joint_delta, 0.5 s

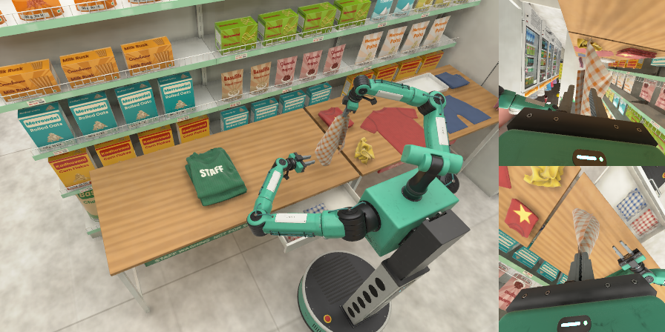R joints 117 27 -91 90 106 -96 9, 608 -93 1259, 16 2 -99, -80 58 -12, 2. L joints 55 49 -68 100 143 -44 -81, 573 85 1012, 1 -98 -19, 100 1 0, 30. Torso joints 666. Base. Camera -305 938 2359, 56 -30 -77, -42 -90 4

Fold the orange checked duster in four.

R517490476493510499653498 L485480506503501517494500 B500500500
